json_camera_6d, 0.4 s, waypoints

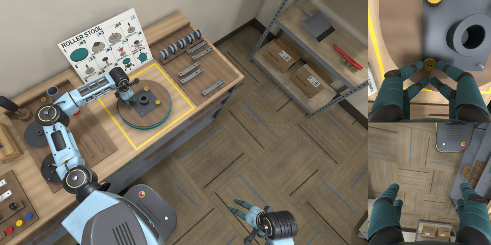R 237 354 761, -9 35 93, -75 -64 17, 112, tips 19 -66 131, 19 66 131, -19 66 131, -19 -66 131. L -302 -119 1102, -9 35 93, 67 71 -21, 22, tips 19 19 131, 19 -19 131, -19 -9 129, -19 9 129. Base. Camera 1861, 9 -35 -93
{"right": {"position": [0.237, 0.354, 0.761], "rotation": [-0.657, 0.682, -0.320, -0.748, -0.641, 0.170], "gripper": 0.112, "thumb": [0.019, -0.066, 0.131], "index": [0.019, 0.066, 0.131], "middle": [-0.019, 0.066, 0.131], "ring": [-0.019, -0.066, 0.131]}, "left": {"position": [-0.302, -0.119, 1.102], "rotation": [0.736, -0.606, 0.300, 0.671, 0.713, -0.205], "gripper": 0.022, "thumb": [0.019, 0.019, 0.131], "index": [0.019, -0.019, 0.131], "middle": [-0.019, -0.009, 0.129], "ring": [-0.019, 0.009, 0.129]}, "base": [0.000, 0.000, 0.000]}

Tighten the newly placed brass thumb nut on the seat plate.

{"right": {"position": [0.237, 0.354, 0.761], "rotation": [-0.657, 0.682, -0.320, -0.748, -0.641, 0.170], "gripper": 0.112, "thumb": [0.019, -0.066, 0.131], "index": [0.019, 0.066, 0.131], "middle": [-0.019, 0.066, 0.131], "ring": [-0.019, -0.066, 0.131]}, "left": {"position": [-0.302, -0.118, 1.103], "rotation": [0.738, -0.605, 0.300, 0.669, 0.714, -0.205], "gripper": 0.015, "thumb": [0.019, 0.016, 0.130], "index": [0.019, -0.013, 0.129], "middle": [-0.019, -0.008, 0.129], "ring": [-0.019, 0.007, 0.129]}, "base": [0.000, 0.000, 0.000]}
